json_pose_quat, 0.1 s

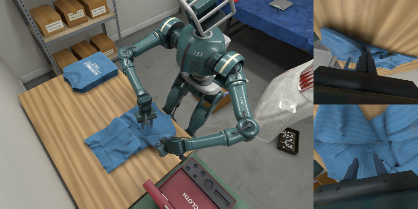R 460 46 868, 5 13 -99, 94 -35 0, 40. L 497 199 900, 1 -57 -82, 100 0 0, 2. Base. Camera 812 539 1871, -40 -46 -80, -76 65 0
{"right": {"position": [0.460, 0.046, 0.868], "rotation": [0.039, -0.820, -0.568, -0.057], "gripper": 0.040}, "left": {"position": [0.497, 0.199, 0.900], "rotation": [0.212, 0.674, 0.676, -0.209], "gripper": 0.002}, "base": [0.000, 0.000, 0.000]}

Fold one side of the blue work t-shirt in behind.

{"right": {"position": [0.460, 0.045, 0.869], "rotation": [0.039, -0.817, -0.572, -0.057]}, "left": {"position": [0.496, 0.199, 0.900], "rotation": [0.213, 0.674, 0.676, -0.208], "gripper": 0.000}}
